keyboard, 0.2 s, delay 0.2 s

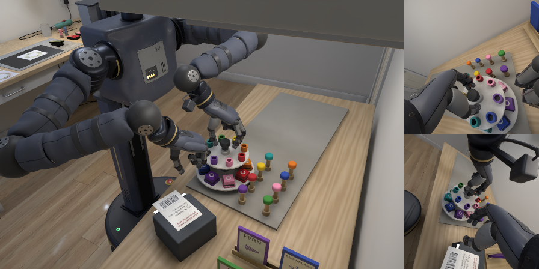R -54 530 612, 0 100 0, 84 0 54, 32, tips 15 23 124, 24 70 125, 7 71 125, -10 40 66, -21 39 59. L 47 544 729, 0 100 -1, -99 0 12, 42, tips 15 -19 124, 24 -75 126, 6 -75 126, -10 -40 66, -22 -39 60. Base. Camera 1479, -2 58 82, 100 4 0

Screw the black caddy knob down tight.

L> a1 f1 s1 q3
